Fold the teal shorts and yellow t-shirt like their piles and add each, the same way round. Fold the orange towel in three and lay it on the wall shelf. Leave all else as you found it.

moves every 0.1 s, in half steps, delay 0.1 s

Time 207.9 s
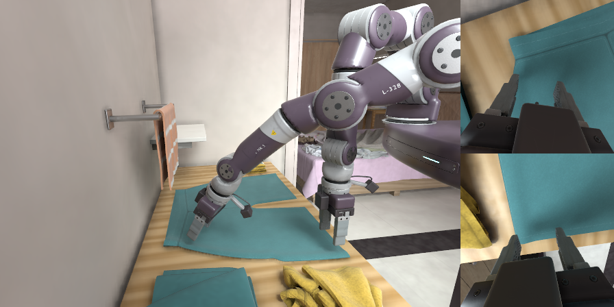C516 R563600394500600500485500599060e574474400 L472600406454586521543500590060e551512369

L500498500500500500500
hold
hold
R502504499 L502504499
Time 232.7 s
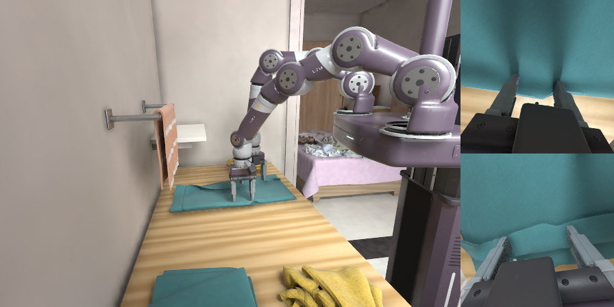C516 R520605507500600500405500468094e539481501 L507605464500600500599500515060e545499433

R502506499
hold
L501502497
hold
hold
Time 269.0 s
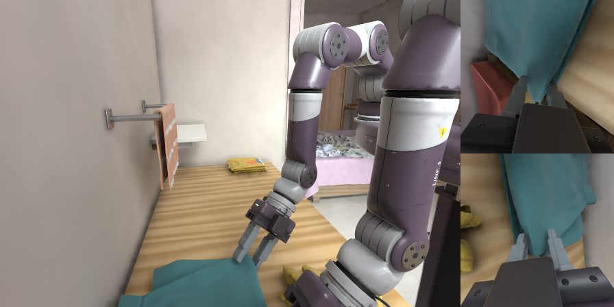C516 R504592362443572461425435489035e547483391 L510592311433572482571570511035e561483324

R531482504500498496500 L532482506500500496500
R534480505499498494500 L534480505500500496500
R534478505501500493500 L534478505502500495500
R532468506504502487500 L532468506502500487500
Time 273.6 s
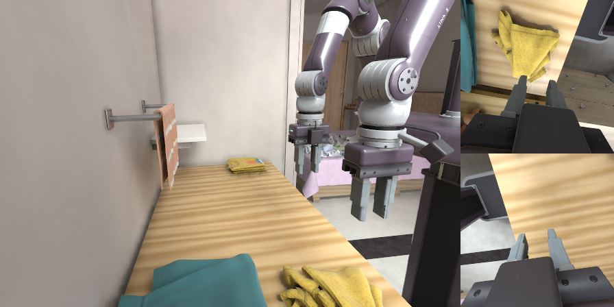C516 R550560413500600500401500484035e582447437 L560560351500600499599501516035e596445364

hold
L511528508500500500507
L523554518
L526566520
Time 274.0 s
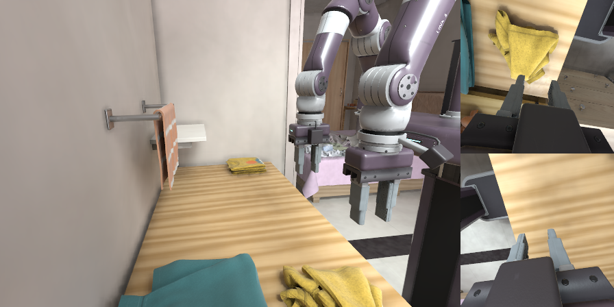C516 R550560413500600500401500484035e582447437 L562565353500600500599500516042e594448364

L526566520
L528564519500502500500
L528564519
L526564520
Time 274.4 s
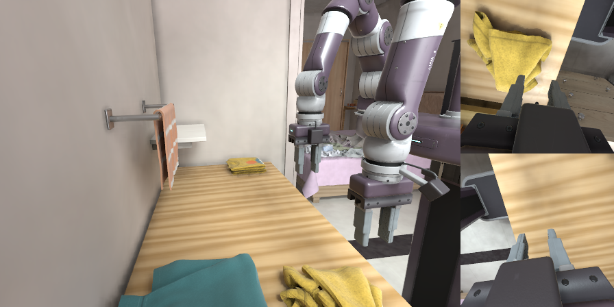C516 R550560413500600500401500484035e582447437 L567580357500600500599500515042e588457363

L526564520
L526564520
Re499500498 L525560518e488550504
L517536511e497532504
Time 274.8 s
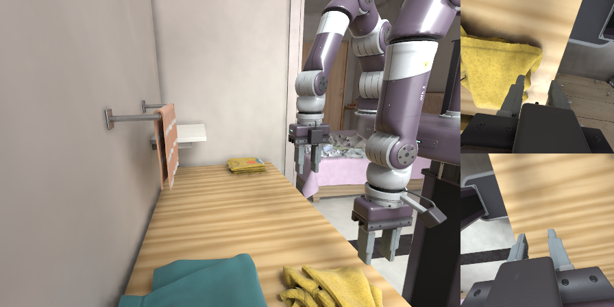C516 R550560413500600500401500484035e582447437 L573593361500600500599500515042e584468364

Le500508500
L503502501
hold
hold
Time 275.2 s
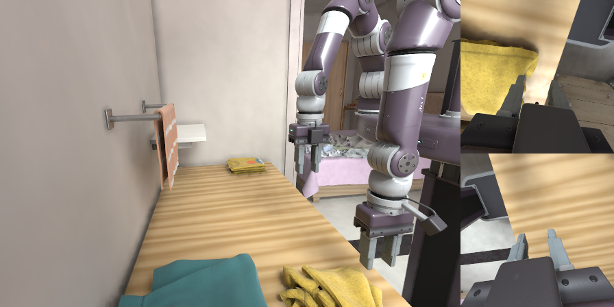C516 R550560413500600500401500484035e582447437 L573595361500600500599500515042e584469364

Re500498500 L499516498500512500500e501514497
Re499500498 L495530496502522499500e503530496
Re499500498 L495536494502526499500e504536495
Re499500498 L495534496501524502500e503534496
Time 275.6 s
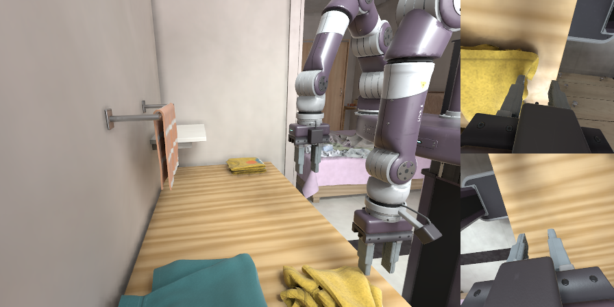C516 R550560413500600500401500484035e582447437 L572601360501600500600499500042e584474364

Re499500498 L499530498501514502500e502528499
Re499500498 L502528499e502526499
L500526500e498524501
Re502502499 L500522500498500501500e501520502
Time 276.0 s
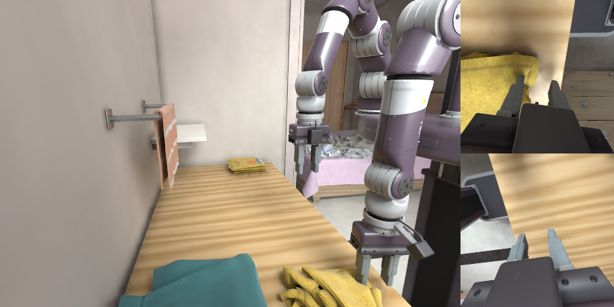C516 R550560413500600500401500484035e582447437 L572606360500600501600500496042e584480363

L503514501
hold
hold
hold
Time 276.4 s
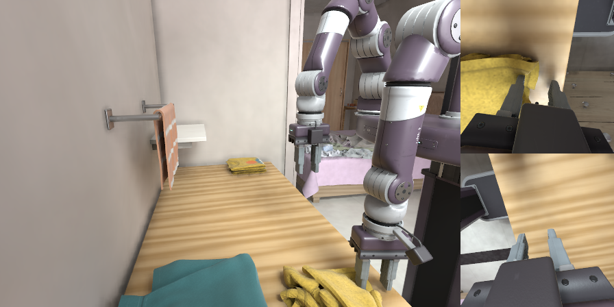C516 R550560413500600500401500484035e582447437 L572607360500600500600500496042e584482363

hold
L503504501
L501506502
L501506502
hold
hold
L503506501
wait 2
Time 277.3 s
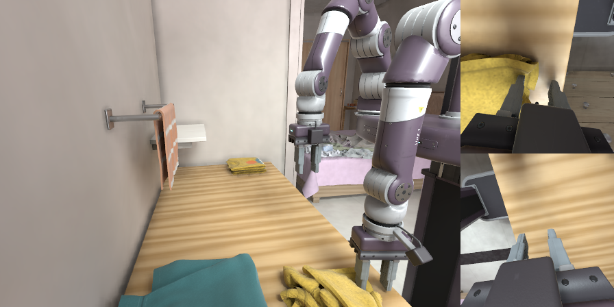C516 R550560413500600500401500484035e582447437 L572608360500600500600500496042e584482363

hold
L501506502
hold
hold
L503506501
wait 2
L501506502502500499492
hold
